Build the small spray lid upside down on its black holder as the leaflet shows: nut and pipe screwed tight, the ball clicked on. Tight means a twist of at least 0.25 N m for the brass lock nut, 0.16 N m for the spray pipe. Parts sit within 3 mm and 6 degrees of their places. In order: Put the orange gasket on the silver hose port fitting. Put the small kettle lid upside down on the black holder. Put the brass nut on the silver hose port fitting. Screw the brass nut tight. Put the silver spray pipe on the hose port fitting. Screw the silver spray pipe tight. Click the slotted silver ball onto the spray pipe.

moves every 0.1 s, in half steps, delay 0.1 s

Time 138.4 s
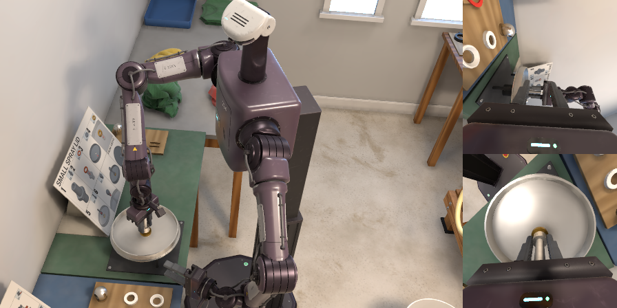C544 R450839510500600500442500419028e442722567 L472825461412500547500400500041e547753413

R500500502500546500500
R500500502500586502500
R500500504498602502500
R500500504498606500500
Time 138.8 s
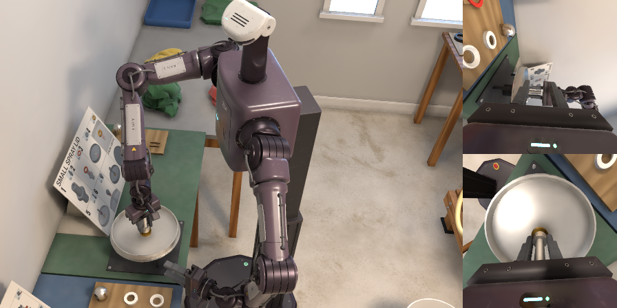C544 R450839510500600501412500452028e442728571 L472825461412500547500400500041e547753413

R500500504500606500500
R500500504500606502500
R500500504500606502500
R500500504500606500500
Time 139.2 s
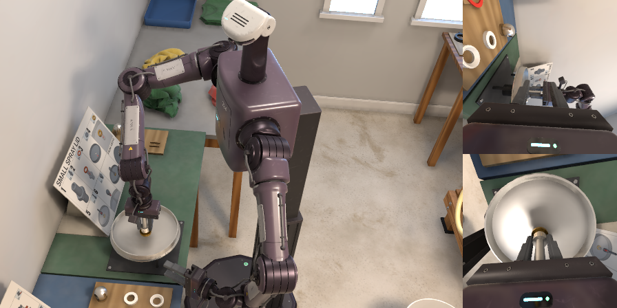C544 R450839510500600500405500531028e443736575 L472825461412500547500400500041e547753413

R502500504500604500500
R502500502500604500500
R502500504500606500500
R502500504500606500500
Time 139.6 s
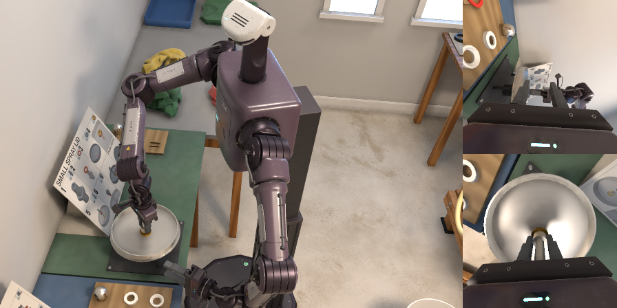C544 R450839510500600500458500591028e446743579 L472825461412500547500400500041e547753413

R502500504500604500500
R502500504500606500500e506512499
R502500504500606500500e500502496
R502500502500606500500e499496494
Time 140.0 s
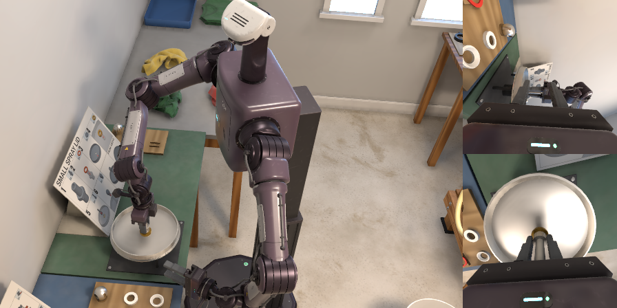C544 R450839510500600500547500588028e447747580 L472825461412500547500400500041e547753413

R502500502500604500500
R502500502500604500500e502504496
R502500502500606500500e499496494
R502500502500606500500e499496494
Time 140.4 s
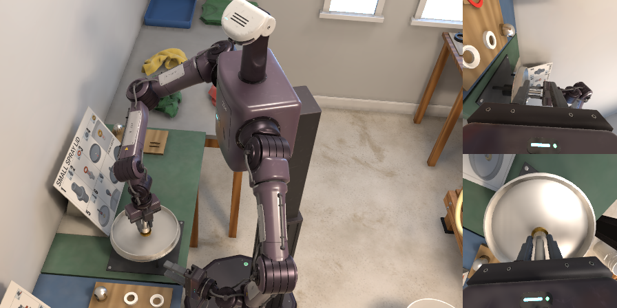C544 R450839510500600500593500537028e447747580 L472825461412500547500400500041e547753413

R502500502500606500500e498496496
R502500502500606500500e500502496
R502500502500606500500e502504498
R502500502500604500500e502504498
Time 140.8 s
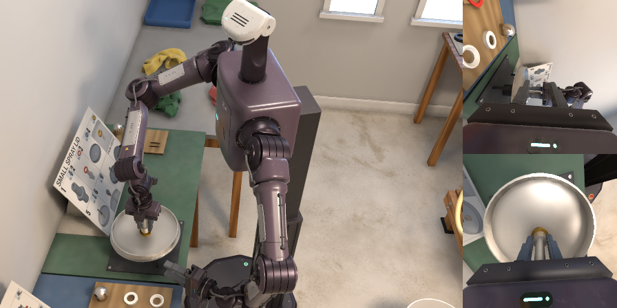C544 R450839510500600500590500457028e447747580 L472825461412500547500400500041e547753413

R502500502500604500500
R502500502500598500500
R500500502500560500500
R500500502500520500500
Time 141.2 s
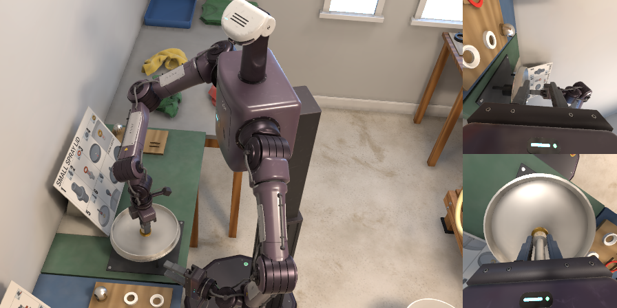C544 R450839510500600500537500407028e449751581 L472825461412500547500400500041e547753413

hold
hold
R500500502500500502515
R502500502500500502511
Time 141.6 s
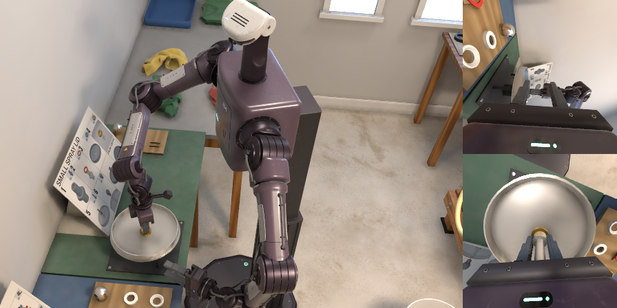C544 R450839510500600500534500406028e449751581 L472825461412500547500400500041e547753413

R500500502500500500500
hold
R504500502500492500500
R504498502500454500500e493484493
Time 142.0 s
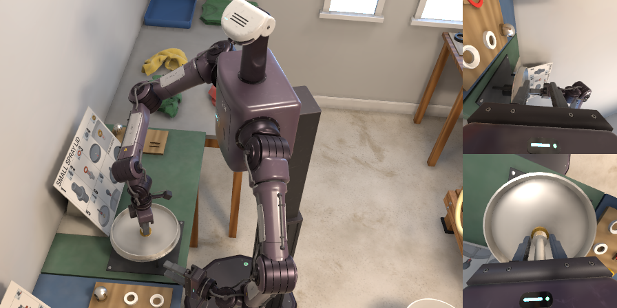C544 R450840510500600500536500407039e449751581 L472825461412500547500400500041e547753413

R504498502500414500500
R502498502500398500500
R502498502500396500500e487470489
R502498502498394500500
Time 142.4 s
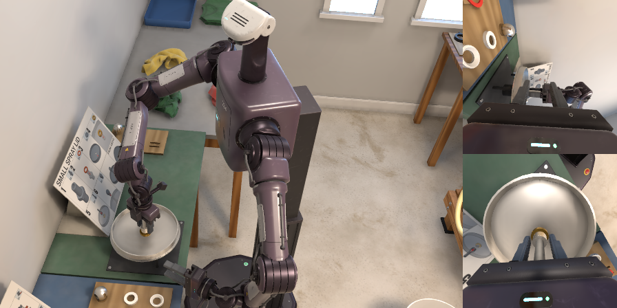C544 R450840510500600500589500454039e447745579 L472825461412500547500400500041e547753413

R502500504500394500500
R502500504500396500500e490470483
R502498500500394500500
R502498502500394500500
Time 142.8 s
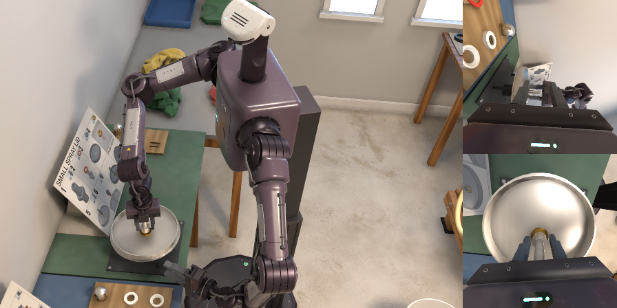C544 R450840510500600500594500534039e444738576 L472825461412500547500400500041e547753413

R502498502500396500500e492466481
R500498502500396500500
R500498504500394500500
R502498504500394500500
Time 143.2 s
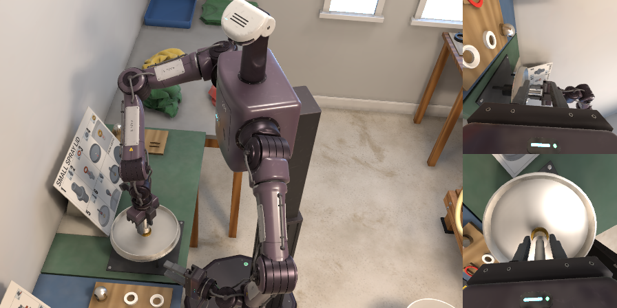C544 R450840510500600500539500592039e443731572 L472825461412500547500400500041e547753413

R502498502500396500500e498462474
R502498502500394500500
R502498502498396500500e500474482
R502498502498396500500e501492490
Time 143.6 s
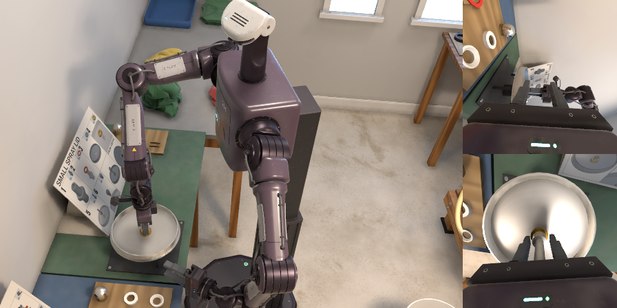C544 R450840510500600500460500592039e442723567 L472825461412500547500400500041e547753413

R500498502500394500500e500496498
R500500504500394500500e500500500
R502498502500396500500e500502502
R502496500500396500500e502500496
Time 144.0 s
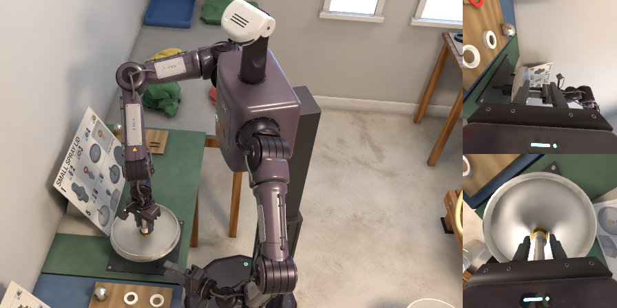C544 R450840510500600500403500524039e442723567 L472825461412500547500400500041e547753413

R502500502500394500500e503502492
R502500502500394500500e500502500
R502500502500394500500e500506500
R502498502500394500500e500498500
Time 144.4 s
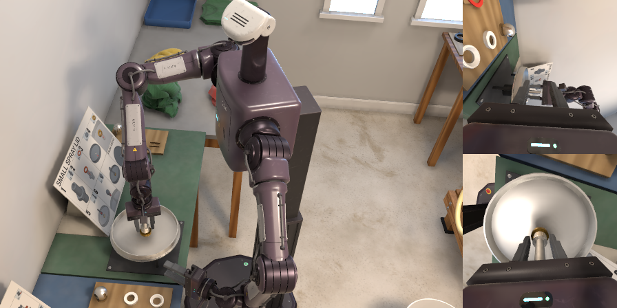C544 R450840510500600500411500454039e442723567 L472825461412500547500400500041e547753413

R502498504500402500500e500498500
R502498504500440500500
hold
R502500502500498500500
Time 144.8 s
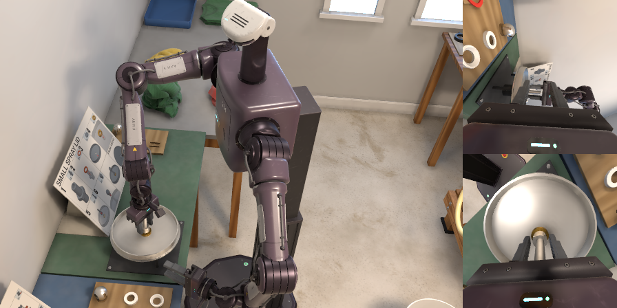C544 R450840510500600500442500419039e442722567 L472825461412500547500400500041e547753412

hold
R502498502500500500461
R502498502
hold
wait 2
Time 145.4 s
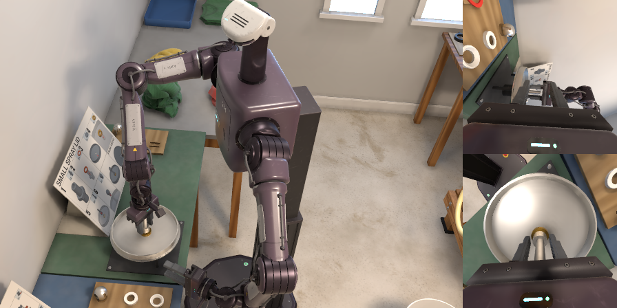C544 R450840510500600500442500419028e442722567 L472825461412500547500400500041e547753413

hold
R502498502500508500500
R502498502500546500500
R502500502500586500500
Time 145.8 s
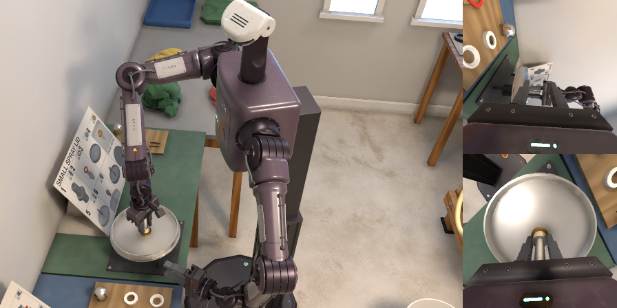C544 R450840510500600500436500423028e442724568 L472825461412500547500400500041e547753413

R502500502498602500500
R502500502498604502500
R502498502500606500500
R502498502500606500500
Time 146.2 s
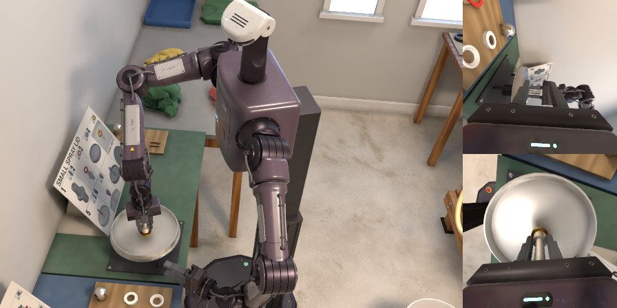C544 R450840510500600500400500491028e443732573 L472825461412500547500400500041e547753413

R502498502500604502500
R502500500500604500500
R502500500500606500500
R502500500500606502500
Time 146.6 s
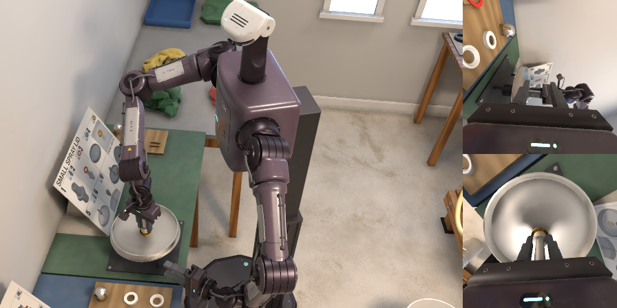C544 R450840510500600500432500574028e445740577 L472825461412500547500400500041e547753413

R502500500500606500500
R502500500498606500500
R502498500500606502500
R502498500500604500500e508512499
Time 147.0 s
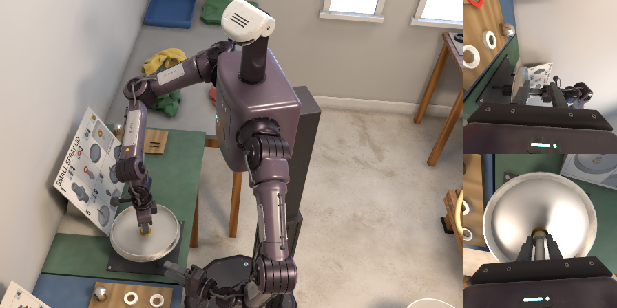C544 R450840510500600500508500600028e447747579 L472825461412500547500400500041e547753413

R502498500500604500500e502502498
R502498502500606500500e498496496
R502498502500606500500e500498498
R500498502500606500500e500498498
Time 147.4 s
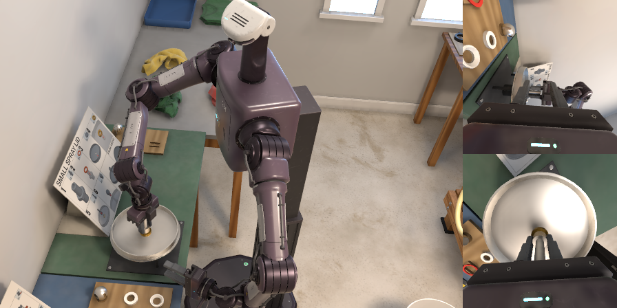C544 R450840510500600500571500570028e448747580 L472825461412500547500400500041e547753413

R500498502500604500500e500502498
R500498502500606500500e500502498
R500498502500606500500e500498496
R500498502500608502500e500500498
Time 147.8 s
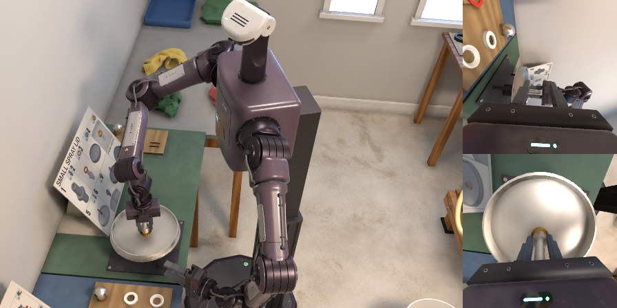C544 R450840510500600500599500488029e448747580 L472825461412500547500400500041e547753413

R500500502500608502500e498498498
R500500502498608500500
R502500504500608500500e510518505
R504498504500600500500
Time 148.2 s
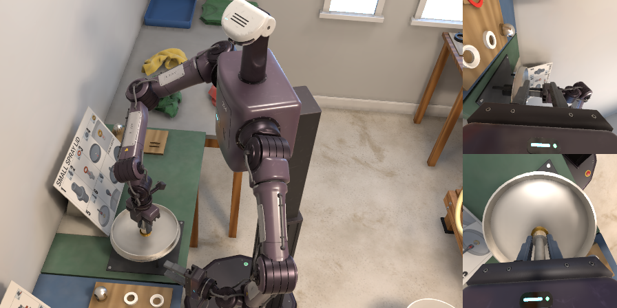C544 R450840510499600500566501425028e448749580 L472825461412500547500400500041e547753413

R504498504500562500500
hold
hold
R502500502500502500500
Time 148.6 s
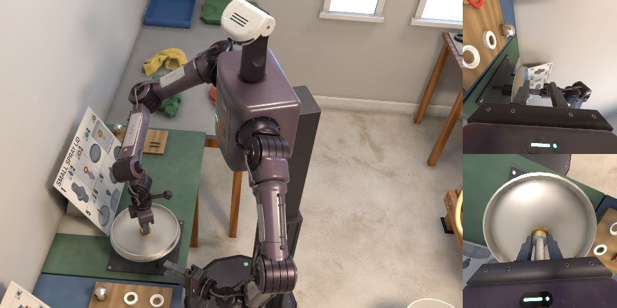C544 R450840510500600500535500406029e449751581 L472825461412500547500400500041e547753413

R502500502500502500515
R502500502500502500510
hold
hold
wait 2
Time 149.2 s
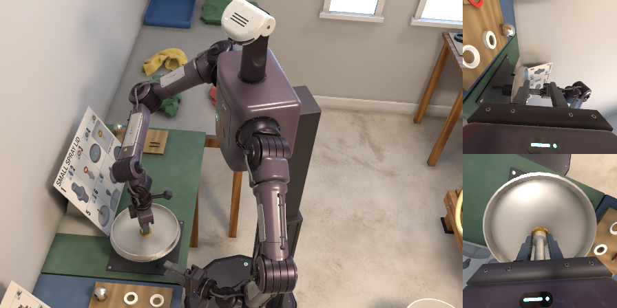C544 R450840510500600500534500406039e449751581 L472825461412500547500400500041e547753413

R502494502500498500500
R502480504500488500500e488478497
R502464504498478500500e478456496
R500450502500470500500e474442494
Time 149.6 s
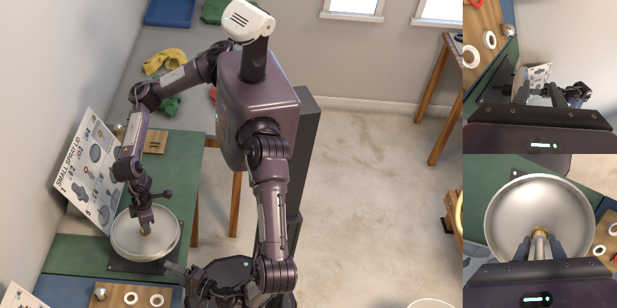C544 R450837510500600500540500408039e447746581 L472825461412500547500400500041e547753413

R502444502500464500500e473432489
R502444500500462500500e475426488
R500444502500464500515e479422488
R499444506500464500500e485424491
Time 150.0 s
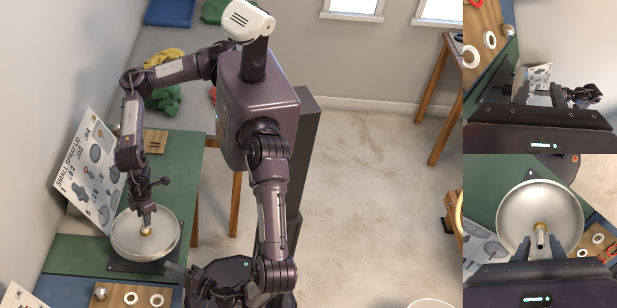C544 R450825510500600500563500423039e442730579 L472825461412500547500400500041e547753413

R498450516500464500500e490438503
R492470547500474498500e492460539
R484492581500484498500e495478570
R479504598500490500500
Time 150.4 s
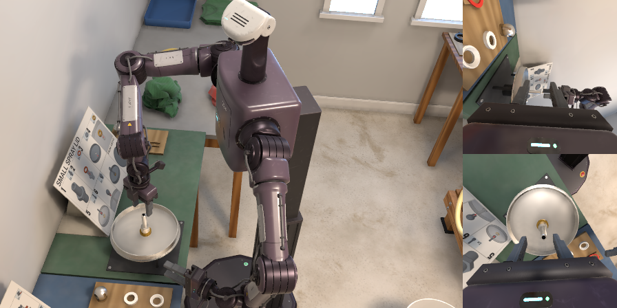C544 R448817517500600500579500439054e440720587 L472825461412500547500400500041e547753413

R478510606500492500500
R480514607500494500500
R482518605500494500500
R482518603500494500500
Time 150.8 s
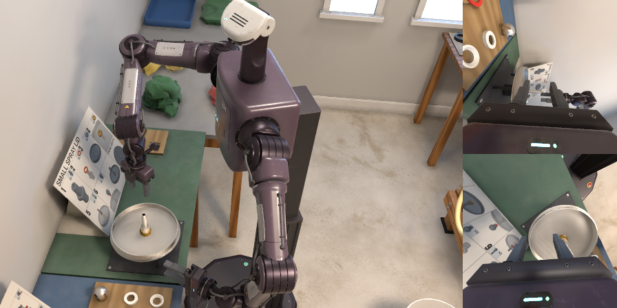C544 R443820540500600500583500444054e443719610 L472825461412500547500400500041e547753413

R482516605500494500500
R480516605500494500500
R480518605500494500500
R482514607500494500500
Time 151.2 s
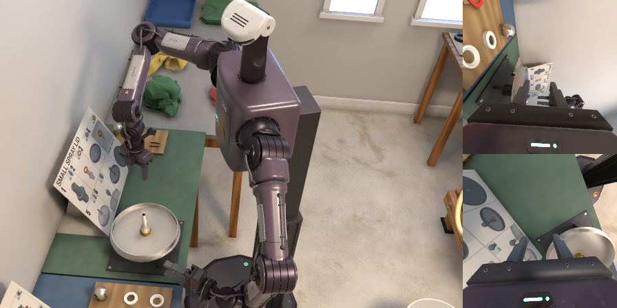C544 R438824563500600500586500448054e453719629 L472825461412500547500400500041e547753413

R482512607500494500500
R480512603500494502500e549488553
R480514603502492502500
R480516603502492500500
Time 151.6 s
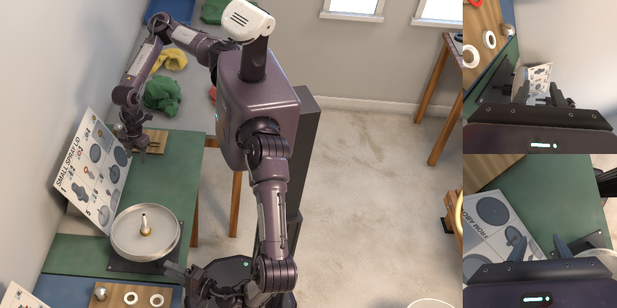C544 R433827586500600500588500453054e465717642 L472824461412500547500400500041e547753413

R482518605500494500500
R482516607500494500500
R482514605500494500500
R482512605500494500500
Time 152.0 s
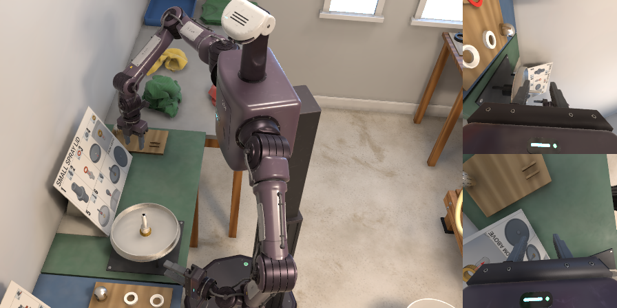C544 R429831610500600500590499457054e475717650 L472825461412500547500400500041e547753413

R482512603500494502500
R482512603502494502500
R482512605502494500500
R480512603500494500500
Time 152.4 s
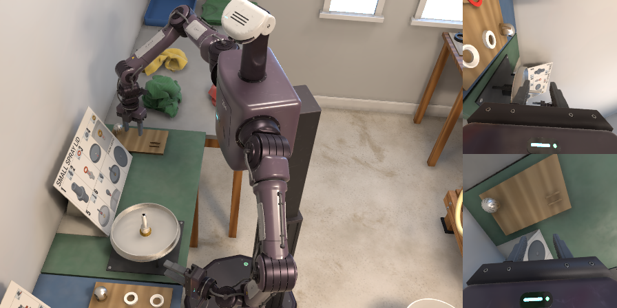C544 R424834633500600500592500462054e479718652 L472825461412500547500400500041e547753413

R480514601500494500500
R467514595502494502500
R450516584502494502500
R431516546
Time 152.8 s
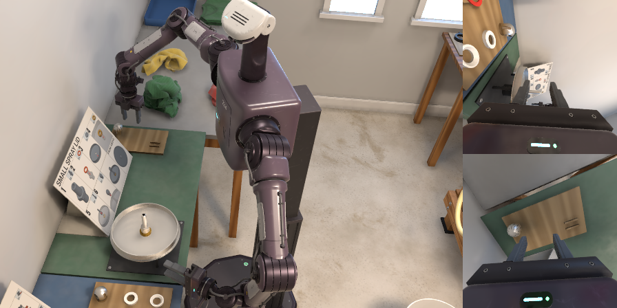C544 R416838658500600499594500467054e473721648 L472824461412500547500400500041e547753413

R425516509
R449518491
R479518490
R496510496
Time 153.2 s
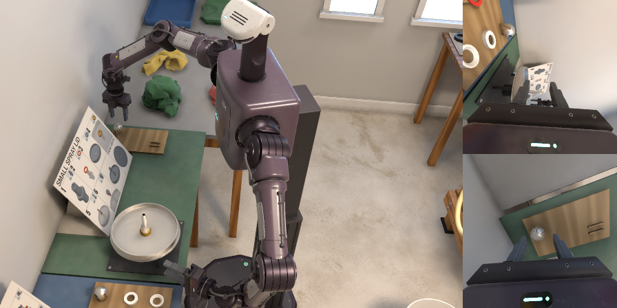C544 R404842658500600500595500467054e462728638 L471825461412500547500400500041e547753413

R500504496
R502502498500500500500
hold
hold
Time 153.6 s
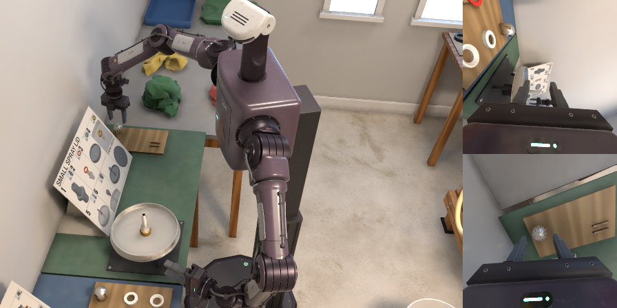C544 R404844658500600500594500467054e462729637 L472824461412500547500400500041e547753413

hold
hold
hold
hold
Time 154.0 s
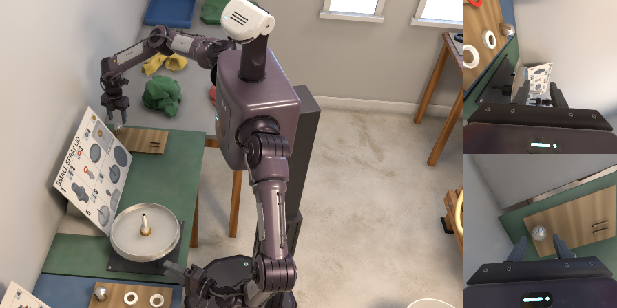C544 R403844658500600500595500467054e462729637 L472825461412500547500400500041e547753413

R502498498
R502498496
R503498494
hold
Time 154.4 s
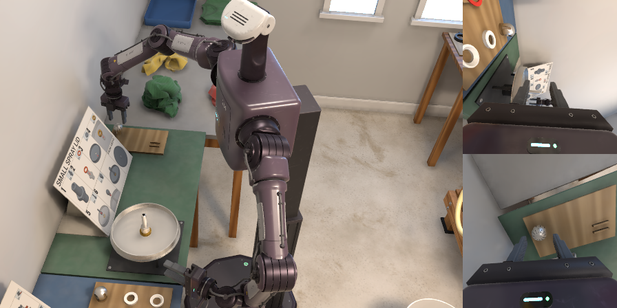C544 R403844657500600500595500467054e462729637 L472825461412500547500400500041e547753413

hold
R502510496
R501526494
R501538494
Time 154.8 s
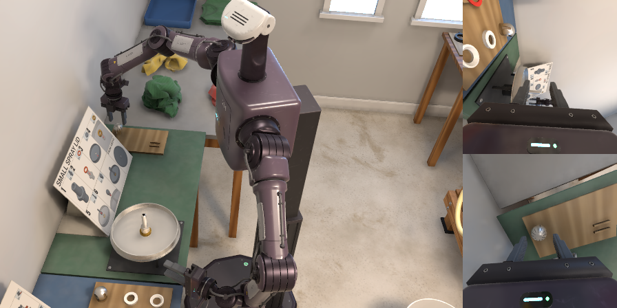C544 R403848656500600500595500467054e461731635 L472825461412500547500400500041e547753413

R502544496
R502536500
R502524500
R502512500
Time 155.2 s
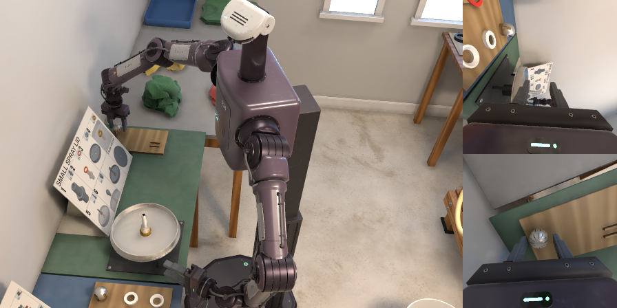C544 R403855656500600500594500467054e459739629 L472825461412500547500400500041e547753413

hold
hold
R504498498500500500460
R504498498500500500460
R504498498500500500460
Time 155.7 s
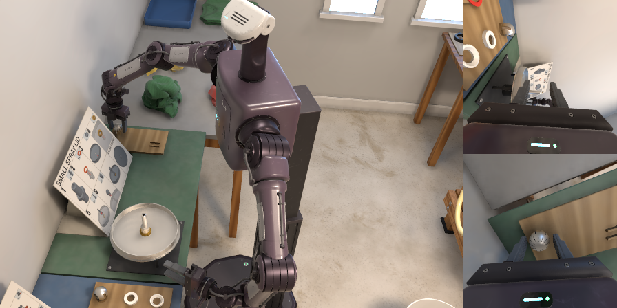C544 R403856656500600500595500467054e459740629 L472825461412500547500400500041e547753413

R502496500
R502496500500500500460
R504498498500500500490
R504496498502500502490
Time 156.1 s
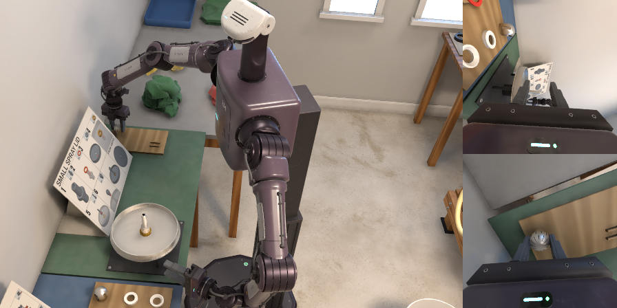C544 R403856656500600500595500467038e459740628 L472825461412500547500400500041e547753413

R502486500502500502490
R502474500500500500500
R502464498
R504460496
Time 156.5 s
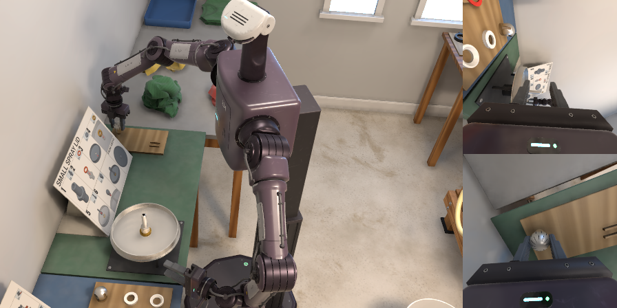C544 R403851656500600500595500467038e460735633 L472825461412500547500400500041e547753413

R504464498
R504474500
R504486500
hold
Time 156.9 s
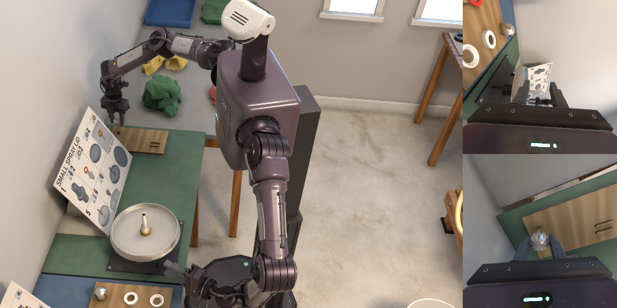C544 R403846657500600500595500467038e461731636 L472825461412500547500400500041e547753413

R502496498
hold
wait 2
R505482494500496500500
R505466490500492500500
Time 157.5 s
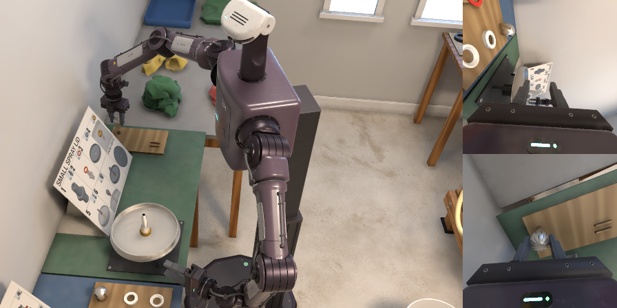C544 R403843656500600500595500469038e462729637 L472825461412500547500400500041e547753413

R507448485500490500500
R510434479500486500500
R513420473500482500500e525448531
R515410465500478500500
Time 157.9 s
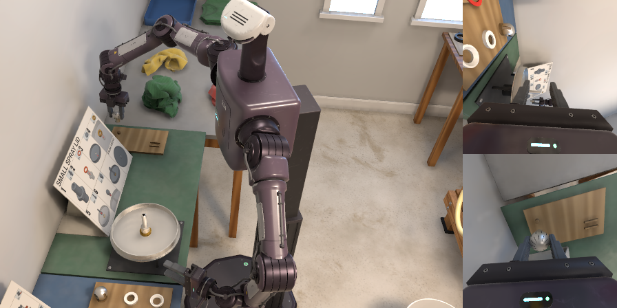C544 R405831652499600500598501479038e467719644 L472825461412500547500400500041e547753413

R520406456500474500500
R527410444500470498500
R533430427498468498500
R537452409500466498500
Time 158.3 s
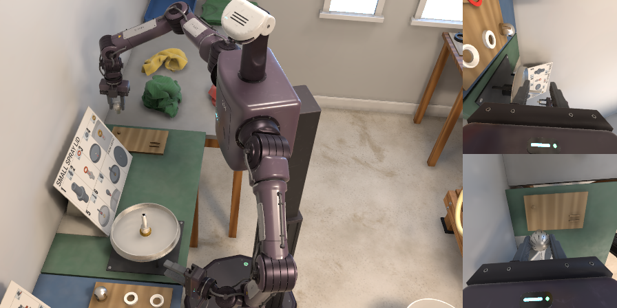C544 R411811637499600500600501505038e477713651 L472825461412500547500400500041e547753413

R539474401500464498500
R540490399500466500500
R542498399498466500500
R542498399498466500500e479492488 Le500500500
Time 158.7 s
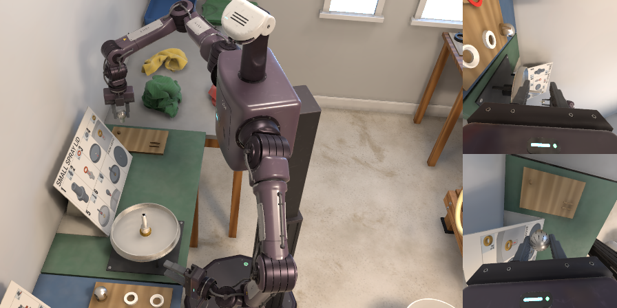C544 R419809617500600500596500528038e478713652 L472825461412500547500400500041e547753413

R542498399500466500500e470486481
R540496397500466500500
R540498397500468498500
R540502397498468500500
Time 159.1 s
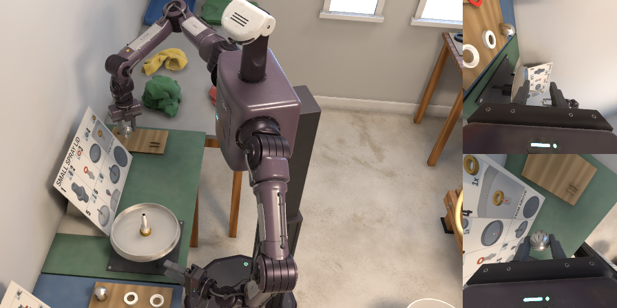C544 R427809595500600501585500552038e470711646 L472825461412500547500400500041e547753413

R540502395498466500500
R540500397500466500500
R540500399500466500500e438490436
R542500399498466500500
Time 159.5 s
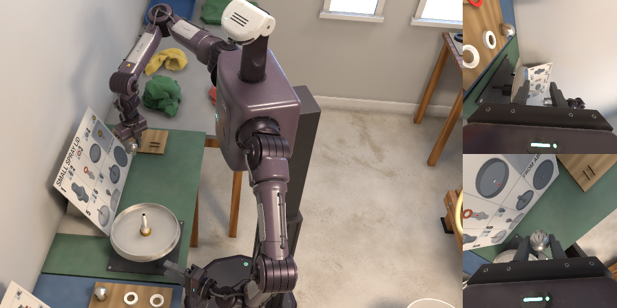C544 R436809571500600500569500573038e457709634 L472825461412500547500400500041e547753413

R539498401498466500500
R538498399500466500500
R538498399500466500500
R538496399500468500500e457498398
